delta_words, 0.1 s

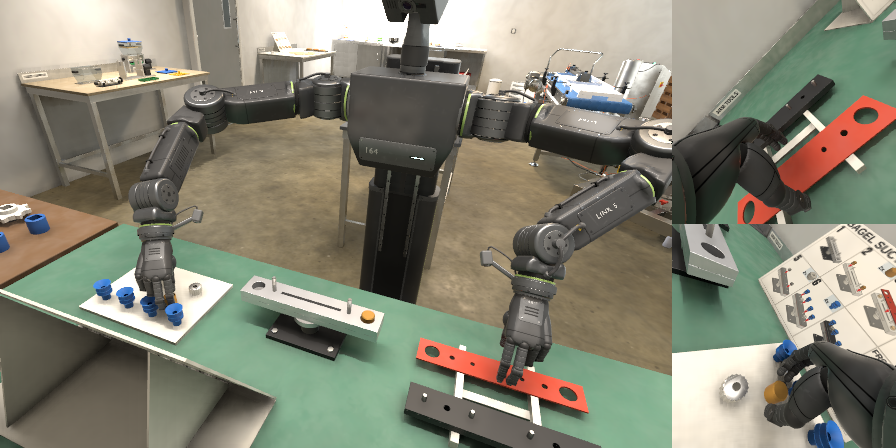R -313 506 560, 0 100 -1, 24 -1 -97, 37, tips 13 15 104, 20 64 105, 6 65 105, -8 34 55, -18 33 49. L 307 487 412, -1 100 0, 36 0 93, 66, tips 13 0 104, 20 -79 105, 5 -79 105, -8 -34 56, -18 -33 50. Base. Camera 537, 2 50 87, 100 -5 0

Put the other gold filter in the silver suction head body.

R near 1 close 4t500502500i500497500m500497500r500500500l500500499 L close 1t500500500i500500500m500499500r500500499l500500500
